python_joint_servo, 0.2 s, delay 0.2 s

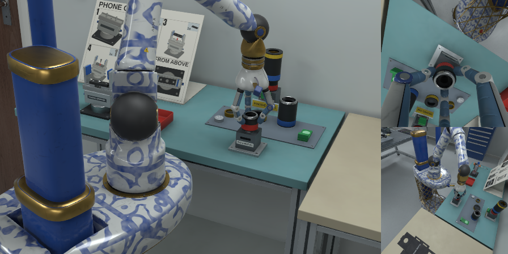R joints 136 -23 121 118 24 52 -135, 443 -43 948, 1 -2 -100, -29 96 -3, 40, tips 0 -28 146, 25 14 146, -25 14 146. Torso joints 505. Base. Camera -692 -869 1619, 65 61 -45, 69 -73 2
arm.servo_j([2.368, -0.402, 2.107, 2.052, 0.416, 0.902, -2.354])
arm.gripper.move(0.040)
arm.move_thumb(0.000, -0.028, 0.146)
arm.move_index(0.025, 0.014, 0.146)
arm.move_middle(-0.025, 0.014, 0.146)
torso.move(0.505)
base.move(0.000, 0.000, 0.000)

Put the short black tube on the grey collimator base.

arm.servo_j([2.374, -0.409, 2.114, 2.056, 0.427, 0.894, -2.362])
arm.gripper.move(0.025)
arm.move_thumb(0.000, -0.017, 0.143)
arm.move_index(0.011, 0.006, 0.140)
arm.move_middle(-0.012, 0.007, 0.141)
